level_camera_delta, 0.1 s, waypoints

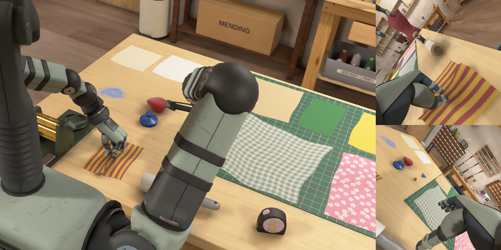R 124 759 943, 0 100 0, 44 0 90, 81, tips 13 -10 103, 18 89 104, 3 90 105, -11 90 102. L -130 954 1062, 0 100 0, -94 0 35, 0, tips 12 -29 105, 14 -42 105, 6 -37 60, -8 -34 53. Camera 967, 6 61 79, 100 -9 0

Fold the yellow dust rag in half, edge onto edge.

R500500500 L485465505499500501500t501493498i501505498m500500498r500499497
